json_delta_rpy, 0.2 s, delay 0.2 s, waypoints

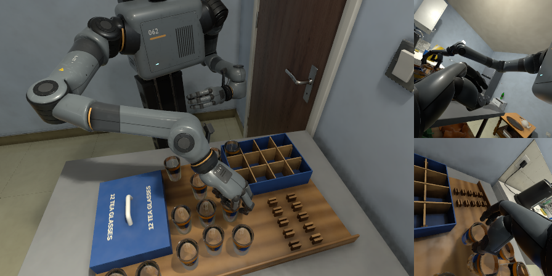R 656 -133 97, 0 0 -100, 90 44 1, 56, tips 17 10 123, 27 82 124, 6 83 124, -13 40 66. L 244 -10 149, -42 -89 -15, -76 44 -47, 15, tips 17 -31 123, 25 -63 124, 6 -63 124, -14 -63 121. Camera 916 -343 627, -64 37 -68, 54 84 -5

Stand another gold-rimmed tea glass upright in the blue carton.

{"right": {"position": {"x": -0.8, "y": 1.3, "z": -10.2}, "rotation": {"roll": 0.1, "pitch": 0.0, "yaw": 0.3}, "grip": 0.41, "thumb": {"thumb_x": 0.0, "thumb_y": 7.6, "thumb_z": 0.0}, "index": {"index_x": -0.5, "index_y": -6.6, "index_z": 0.0}, "middle": {"middle_x": 0.0, "middle_y": -6.8, "middle_z": 0.0}, "ring": {"ring_x": -0.1, "ring_y": 0.0, "ring_z": 0.1}}, "left": {"position": {"x": 0.2, "y": 0.1, "z": -0.2}, "rotation": {"roll": 0.0, "pitch": 0.0, "yaw": 0.2}, "thumb": {"thumb_x": -0.1, "thumb_y": 0.6, "thumb_z": 0.1}, "index": {"index_x": -0.2, "index_y": -0.2, "index_z": 0.0}, "middle": {"middle_x": 0.0, "middle_y": -0.1, "middle_z": 0.0}, "ring": {"ring_x": -0.5, "ring_y": 0.1, "ring_z": 0.0}}}
